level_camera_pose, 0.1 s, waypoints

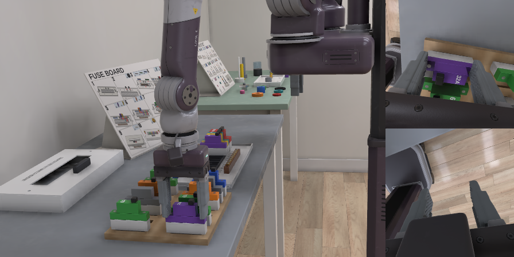R 355 295 1774, 0 100 0, 40 0 92, 58. L -37 364 896, 0 100 0, -97 0 25, 62. Base. Camera 427, -1 22 97, 100 6 0
R589574694500600500540500592058 L491591474500600500403500525062 B500500500

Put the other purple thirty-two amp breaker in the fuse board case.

R589574694500600500540500592057 L491591474500600500403500526022 B500500499
